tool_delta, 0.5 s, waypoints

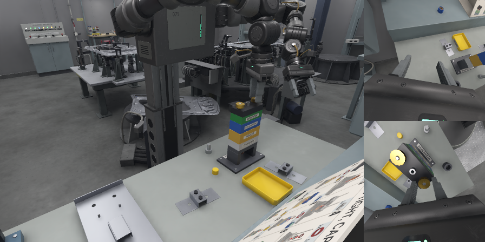R 254 273 728, 0 100 0, -12 0 99, 38. L 498 310 854, 9 70 -71, -99 0 -13, 66. Base. Camera 528, -1 45 89, 100 2 0

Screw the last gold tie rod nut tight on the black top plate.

R500499499500501370500 L500500500500500500500 B500500500
